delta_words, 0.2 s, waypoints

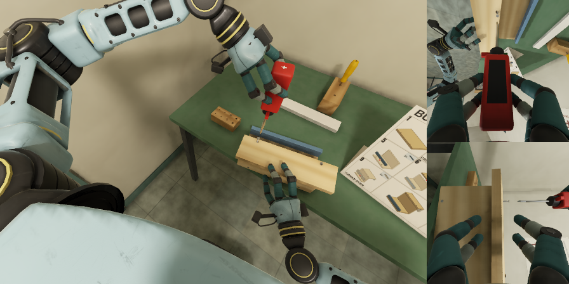R 175 504 224, -10 0 99, 0 -100 0, 52, tips 18 -34 131, 19 34 131, -19 34 131, -19 -34 131. L 137 278 327, 69 68 -23, 32 -1 95, 34, tips 18 24 129, 19 -27 130, -19 -28 130, -19 23 130. Base. Head 27 56. Camera 667, 0 83 55, 100 0 0

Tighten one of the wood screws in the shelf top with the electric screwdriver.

R left 3 away 19 tipaway 0 close 3t500503500i500497500m500497500r500503500 L right 0 close 15t500464481i501553463m501552465r501450463 B500500500
